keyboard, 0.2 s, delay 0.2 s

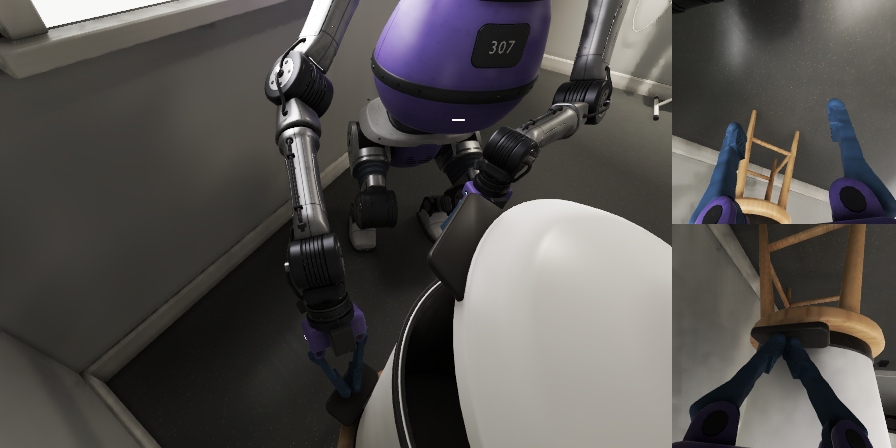R 43 533 143, 25 81 -54, 92 -3 39, 0. L 335 538 490, 0 100 0, 99 0 17, 100. Camera 1033, 3 74 67, 100 -4 0

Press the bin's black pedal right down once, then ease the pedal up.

R> r1
